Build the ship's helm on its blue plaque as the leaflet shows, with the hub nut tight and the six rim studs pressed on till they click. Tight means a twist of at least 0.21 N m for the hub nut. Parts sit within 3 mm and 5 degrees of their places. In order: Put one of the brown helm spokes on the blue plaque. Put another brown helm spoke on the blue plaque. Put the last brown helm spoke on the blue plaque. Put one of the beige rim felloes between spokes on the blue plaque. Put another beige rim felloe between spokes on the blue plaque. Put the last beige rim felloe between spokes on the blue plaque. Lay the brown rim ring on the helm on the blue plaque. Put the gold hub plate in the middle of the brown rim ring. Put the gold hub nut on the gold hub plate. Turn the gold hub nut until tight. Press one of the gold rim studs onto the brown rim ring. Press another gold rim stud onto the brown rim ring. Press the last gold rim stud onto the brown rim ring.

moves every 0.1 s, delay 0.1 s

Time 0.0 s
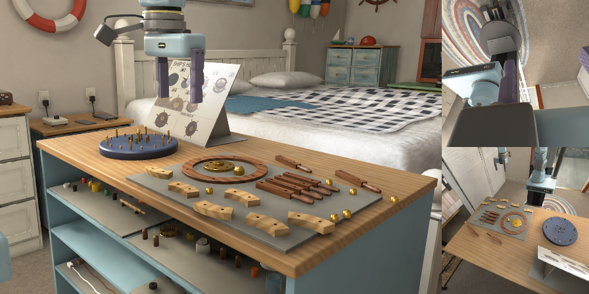C515 R475528412500600501567500426072e401445409

hold
B505500494
B517500479
B532500462
B543502450
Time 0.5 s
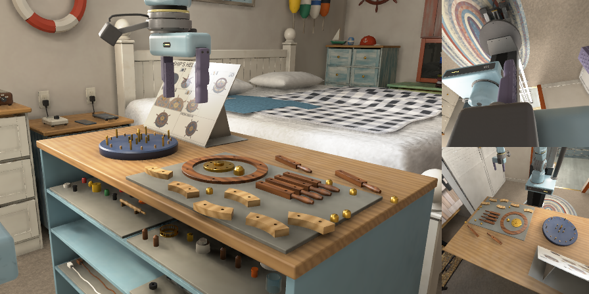C515 R479528410501600501564500423072e403445410

B546503446
B541504451
B524504466
B506501486
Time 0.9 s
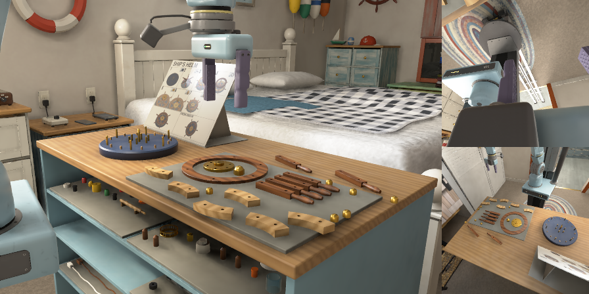C515 R495529405500600501552500415072e420445416

hold
hold
hold
hold
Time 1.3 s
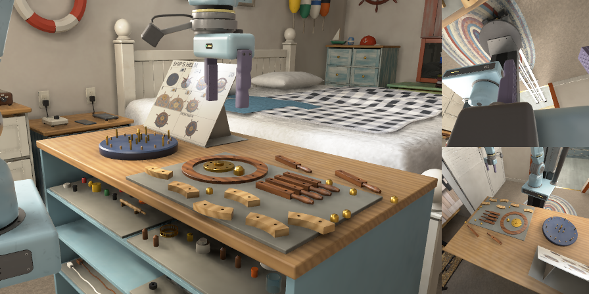C515 R494528404501600501551500414072e421445416

R506500509500494500460
R513501518500487500460
R517502524500484500460
R519502527500481500468
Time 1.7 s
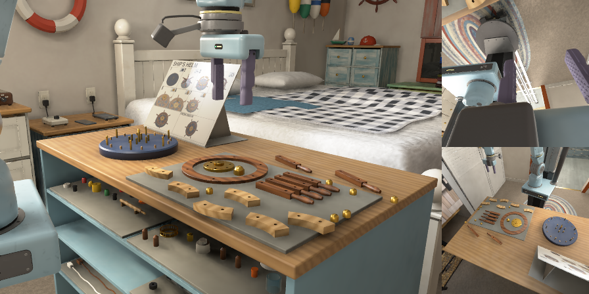C515 R498529408500600501561500421051e423445417

R524504534500476500500
R529507540500472500500
R531509543500469500500
R532511545500468500500
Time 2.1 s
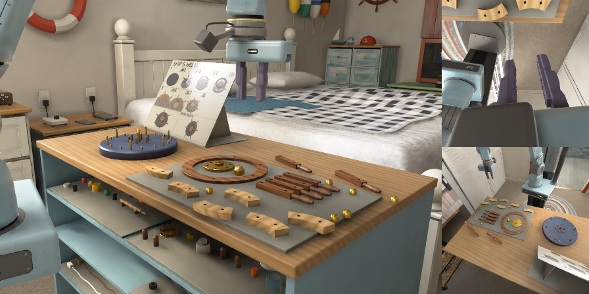C515 R508530421500600500583500445025e432450421

R532515545500468500500
R533519546501468500500
R533522546501468500500
R533526546500468500500
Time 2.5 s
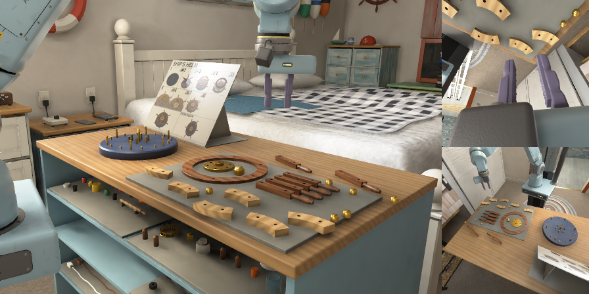C515 R524537444499600500600501497025e447459427

R531531545500468499500
R530535542501470499500
R528541539501472500500
R525545535500475500500
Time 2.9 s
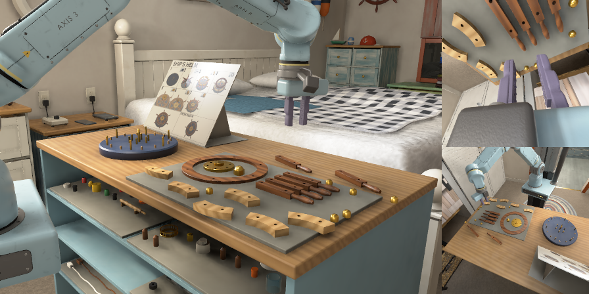C515 R536549460500600500592500538025e463475435

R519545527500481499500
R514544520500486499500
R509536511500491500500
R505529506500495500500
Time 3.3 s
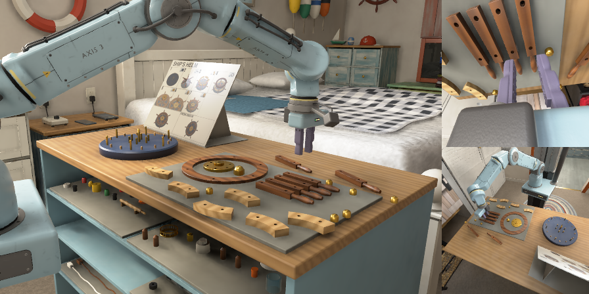C515 R545570473499600500576501566025e474494442

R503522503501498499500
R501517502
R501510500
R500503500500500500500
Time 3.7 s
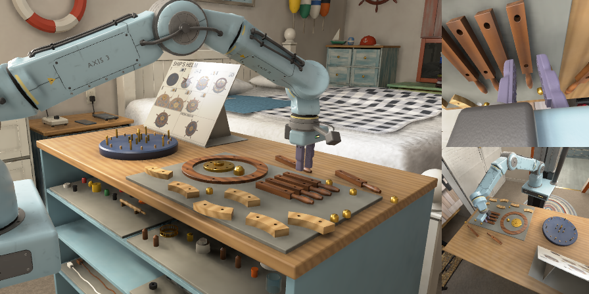C515 R547579475500600500573500568025e477500443

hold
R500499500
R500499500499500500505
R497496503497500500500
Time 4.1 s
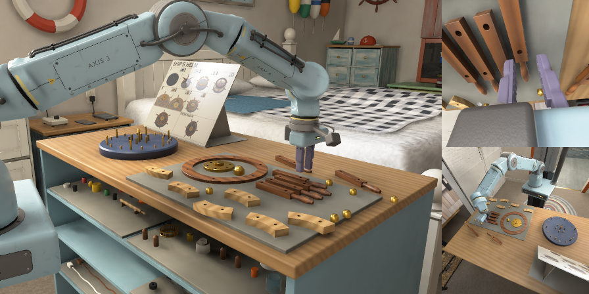C515 R547579475500600500573500568026e477501443

R492491507493499499500
R486490513488498499497
R482493517484498499500
R482497518483499499500
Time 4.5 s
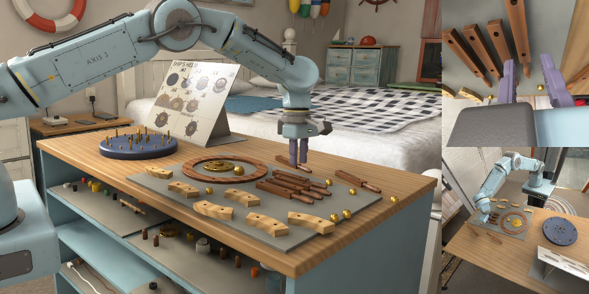C515 R542576479501599487572509569027e474499449

R484499516485499499500
R488502511489499500500
R493504507493499500500
R497503503
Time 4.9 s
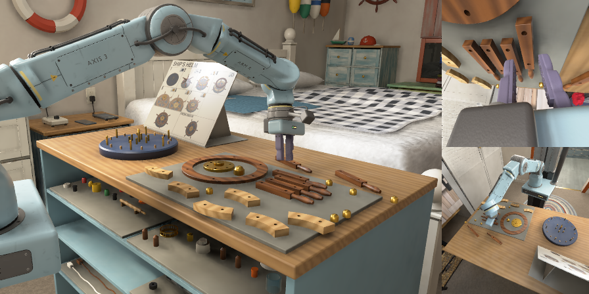C515 R536576485502595468571521567027e469502462

R499501501
hold
hold
R496502503
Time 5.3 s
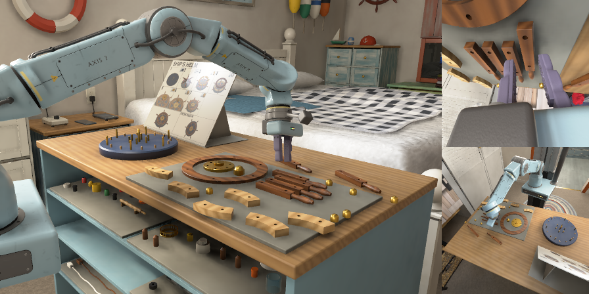C515 R536577485502594466571522566027e469503463

R492505504499501500500
R494509503
R498512501
R500513501
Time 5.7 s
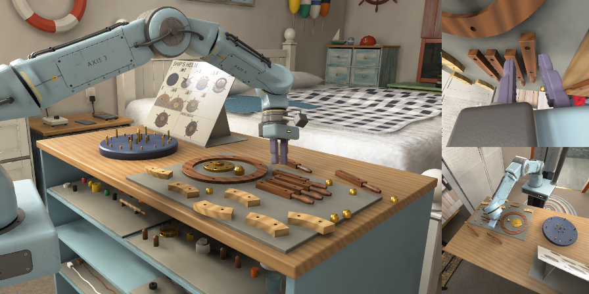C515 R534579486501594466572523566027e468503464

R500511501
R500509500
R499507500
hold
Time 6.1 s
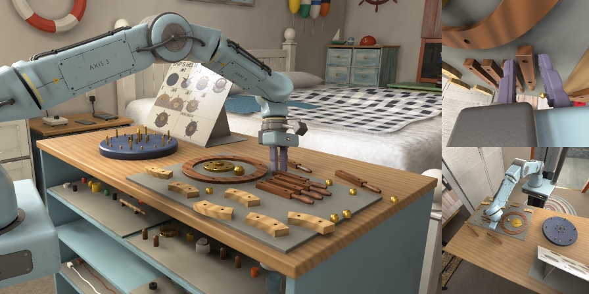C515 R534584487501594466572523566027e469506465

hold
hold
R501500500500500500473
hold
R500500499
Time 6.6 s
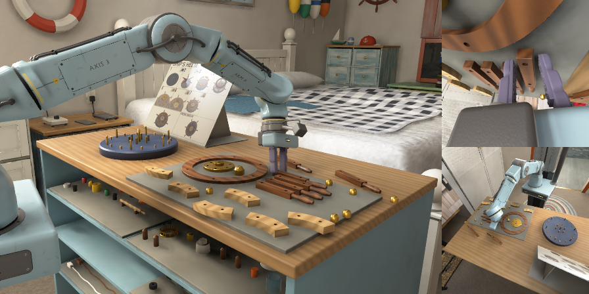C515 R534584487501594466572523566027e469506465

hold
hold
hold
R500499500
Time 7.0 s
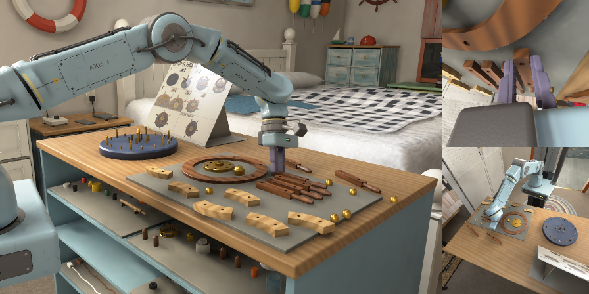C515 R534584487501594466572523566018e469506465

R500493500
R500484501
R496478503501502499500
R490476506501505499500
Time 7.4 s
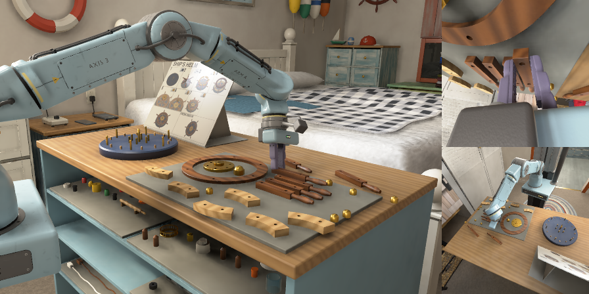C515 R534581487501594466572523566018e468504465

R479477513502510499500
R469479521503515498500
R458481528504520497500e473474512
R451484532504524497500
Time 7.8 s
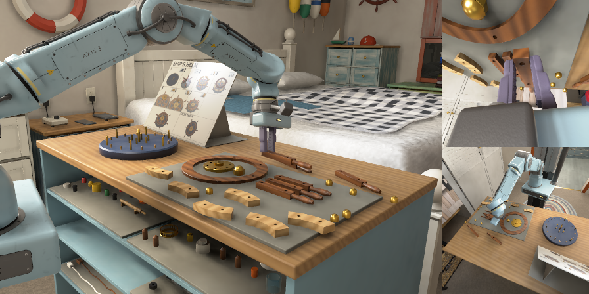C515 R525571492499595469581519555018e462495466

R448487534504526498500
R447489534504527498500
R447492534503527499500
R446494535503527499500
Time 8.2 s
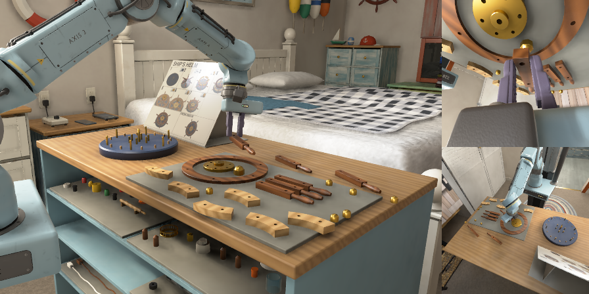C515 R503565507492597477597513522018e449485472

R446496536503527500500
R447497535502527500500
R447499535501527501500
R446499535501527502500
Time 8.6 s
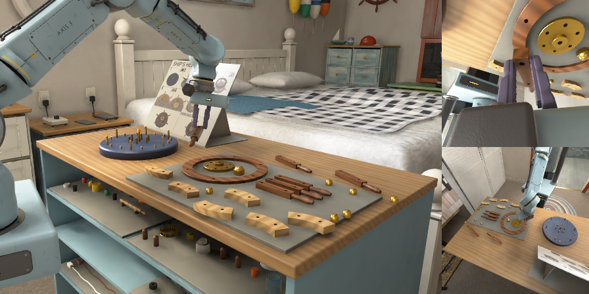C515 R479563523485598485597512481018e437479477

R447499534501527502500e470497515
R446500535500527502500
R445501536499527503500
R447502535499527504500
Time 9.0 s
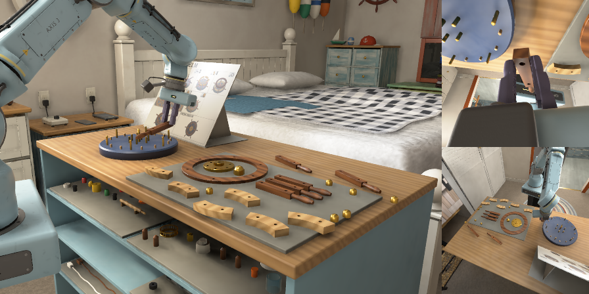C515 R456563538478597494582515444018e424478483

R453505531499524504500
R457507528499521504500
R465509522499517503500
R474510516499513503500
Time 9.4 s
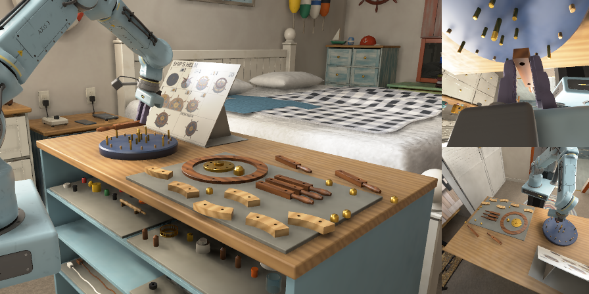C515 R435565553471596501555518418018e413480489

R484510510499508502500
R493508506500504501500
R497505502
hold
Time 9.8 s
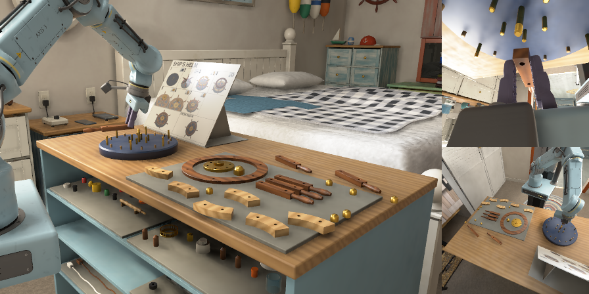C515 R427569558469595505542518411018e410483493

hold
hold
R500504499499501499500
R500508499
R500509499499501499500
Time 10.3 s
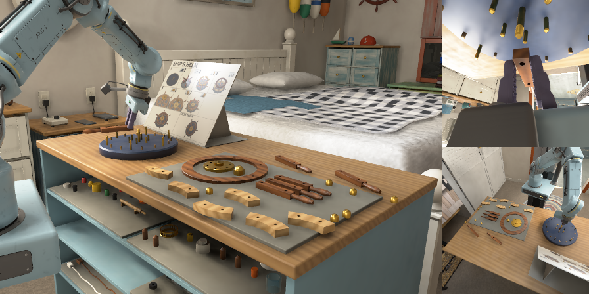C515 R427570558469595505542518411018e409483493

R500507499
R500506500
R500507500
R500509500
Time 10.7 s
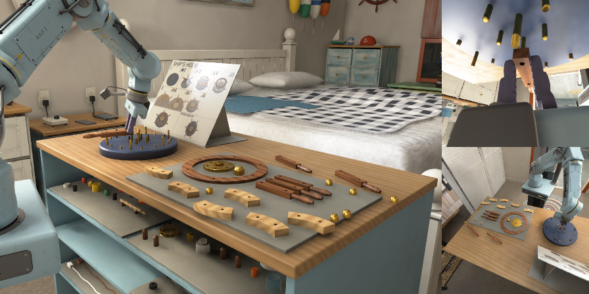C515 R427574558470595504541517410018e409484494

R500510500
R500511500
R500510500
R500507500
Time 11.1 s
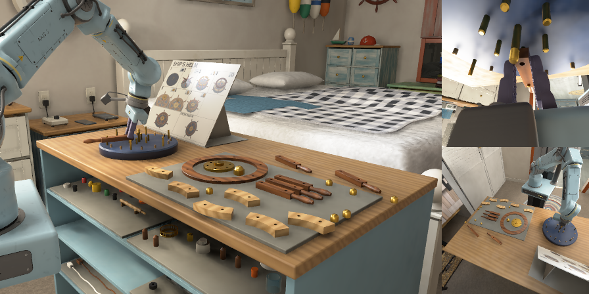C515 R427578558470595504541517410018e410486495

R500505500
hold
hold
R500501500500500500515
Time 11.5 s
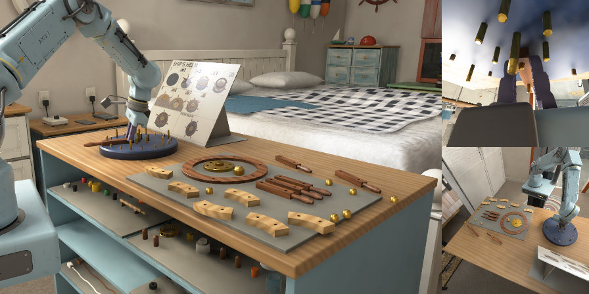C515 R427580558470595504541517410018e410488496

R500501500500500500508
hold
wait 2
R500499500
R500497501
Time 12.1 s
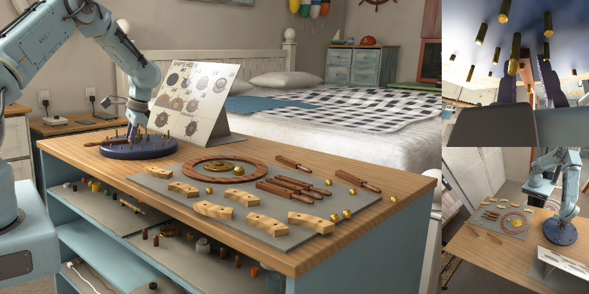C515 R427580558470595504541517410026e410488496

R500490501
R501484500500499500500
R503482498500498500500
R508483495501496499500
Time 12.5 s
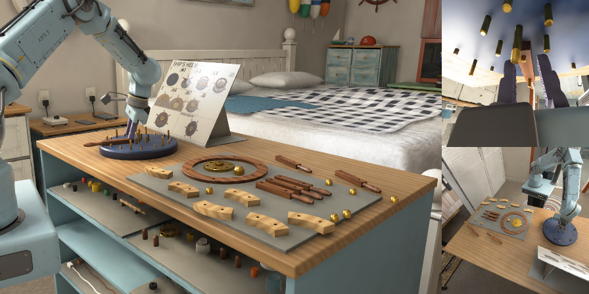C515 R427576558470595504542517411026e410486495

R518486487502492498500
R528488479504488498500e511486487
R539491471505483497500e518485483
R545493466505479496500
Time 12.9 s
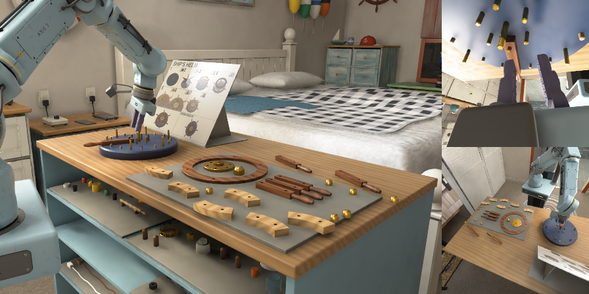C515 R434570552472596504552519417026e413481490

R550496461505477496500
R551498461505476496500
R551499462505476495500
R552500461505476495500
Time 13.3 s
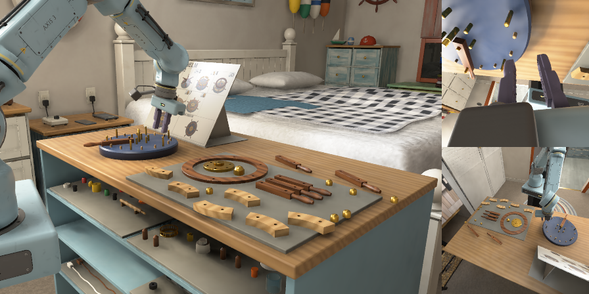C515 R455568536477597503578520441026e425475481

R551500460504476496500
R551500462504476496500
R551500462503476496500e526500480
R551500461503476496500
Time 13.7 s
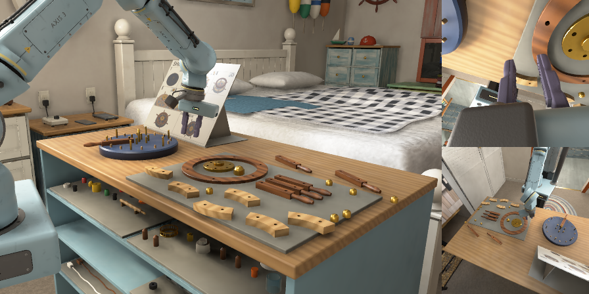C515 R477568519483599502595517474026e438473470

R551501461503476495500
R552501460503476495500
R551502462502476496500
R551503463501476496500
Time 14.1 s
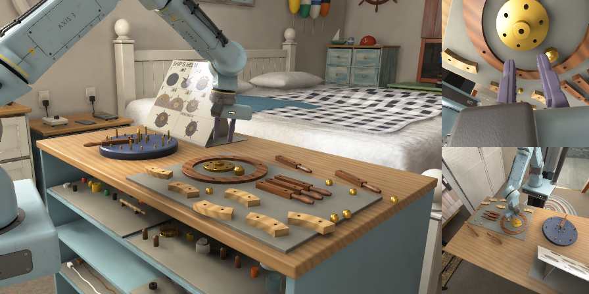C515 R500568501490599501599510511026e450475460

R551506462501476496500
R548508463502477496500
R544511466501479496500
R541513469500481497500
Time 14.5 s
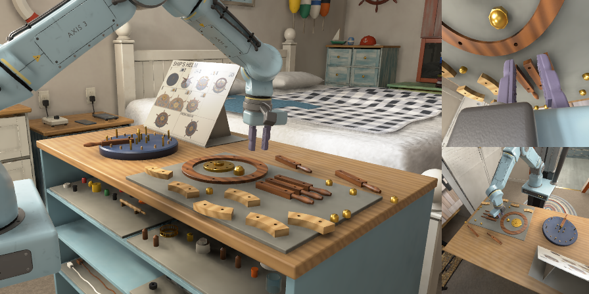C515 R522570484495600501589504546026e462481449

R531514477500485498500
R524514482500489498500
R514513490500493498500
R507511494500496499500
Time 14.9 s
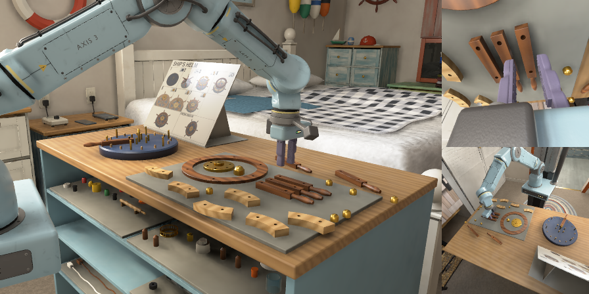C515 R536576473499600500576501565026e471489443

R502506498
hold
hold
hold
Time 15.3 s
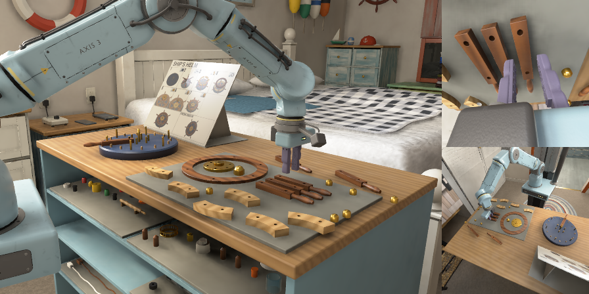C515 R538579472500600500573500568026e473491442

R499506501501501500500
R499512501e501505504
R500515500500501500500
R500514501
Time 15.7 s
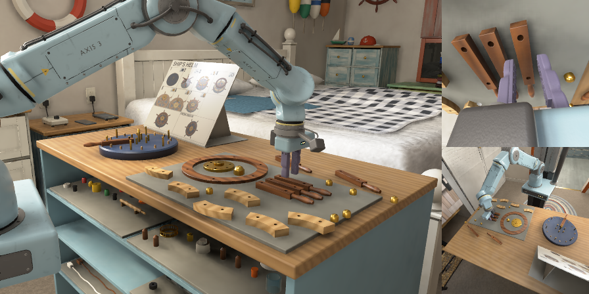C515 R538583472500600500574500567026e473492442

R500511500
R500508500
hold
hold
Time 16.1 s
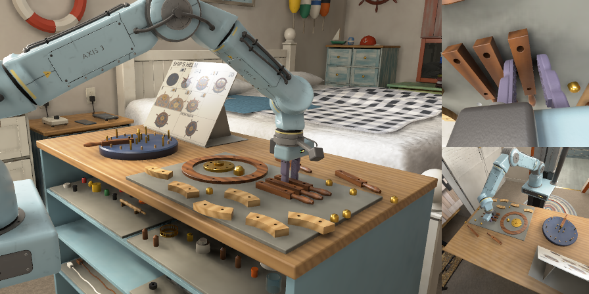C515 R538587472500600500574500567026e474494443

hold
hold
R500500500500500500474
hold
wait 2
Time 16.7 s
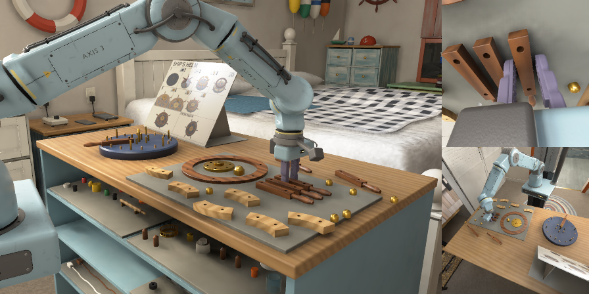C515 R538587472500600500574500567019e474495443

hold
hold
R500499500
R500492500
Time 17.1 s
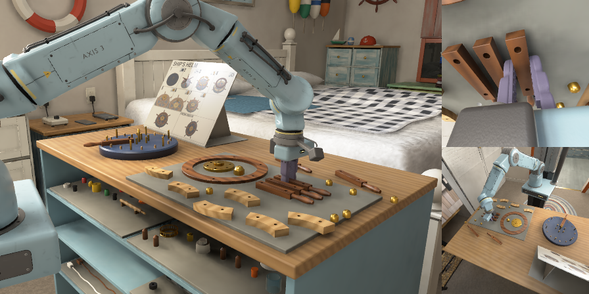C515 R538587472500600500574500567017e474495443

R499484501
R496479504500498500500
R491478509500496500500
R482477519500492500500
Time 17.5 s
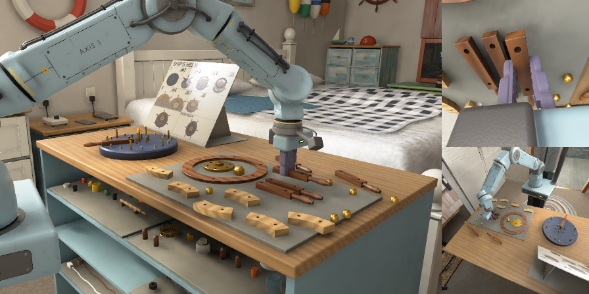C515 R536580473500600500573500569017e472491443

R472479528500488500500
R464482537500485500500
R459485541500484500500
R456487544500482500500
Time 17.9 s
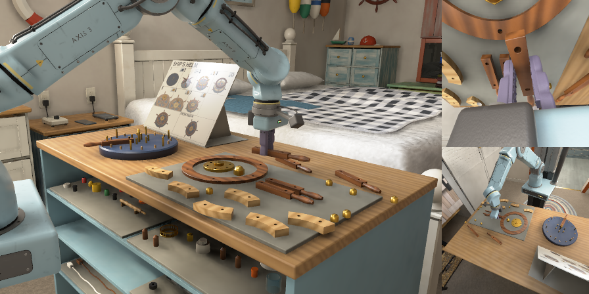C515 R524571487500600501558499581017e465483447

R456490544500482500500
R455493545500482501500
R455494546500481501500
R456496544500482500500
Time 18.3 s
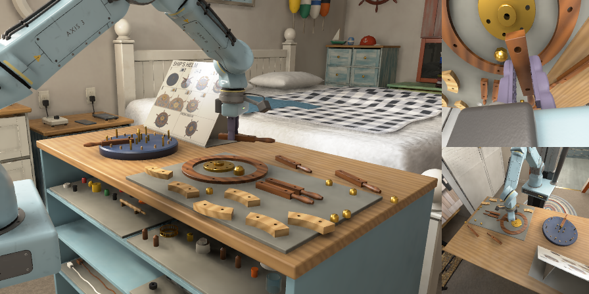C515 R504567507500600500534500594017e456477455

R456497545500482500500
R455499545500482500500
R456500544500482500500e481504526
R455500544500482500500
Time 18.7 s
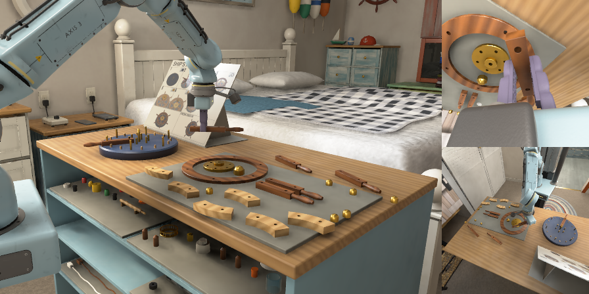C515 R485566526500600500506500600017e448477464

R455500545500481500500
R456501545500481500500
R456502545500482500500
R458505541500484500500
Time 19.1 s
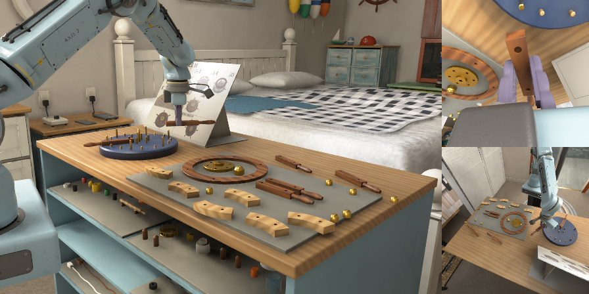C515 R466566546500600500478500598017e440481476

R465507534500486500500
R472509528501488500500
R478511522501491500500
R487510513500494500500
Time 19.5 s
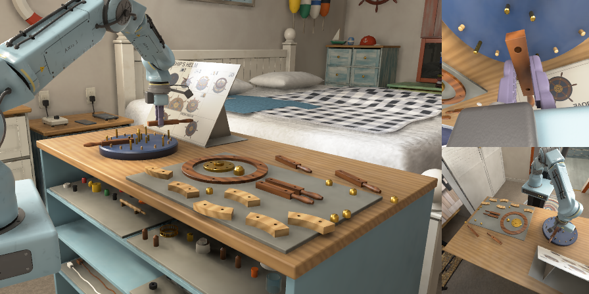C515 R451570561500600500459500591017e434488487

R493508507
R497505503500499500500
hold
R500500500
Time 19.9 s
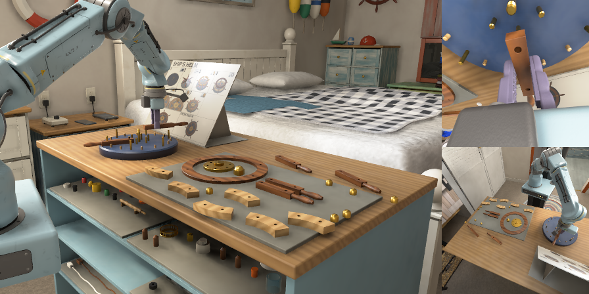C515 R448573564500600500455500589017e432492490

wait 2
R501503501500500501500
R501505501501501501500
R501506500
R500505500
